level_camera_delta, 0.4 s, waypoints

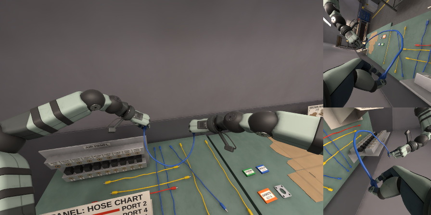R 154 393 359, 6 82 57, -99 0 10, 1, tips 13 30 104, 13 49 105, 5 38 53, -9 36 47. L -84 394 382, 4 93 37, -99 0 10, 2, tips 14 -28 104, 15 -49 105, 5 -38 53, -9 -37 47. Base. Camera 1595, 0 58 82, 100 0 0

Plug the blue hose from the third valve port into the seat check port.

R498500500499501501499t501512496i502488495m500500500r500500500 L498500500501500500498t501486495i501514494m500500500r500500500 B455611558
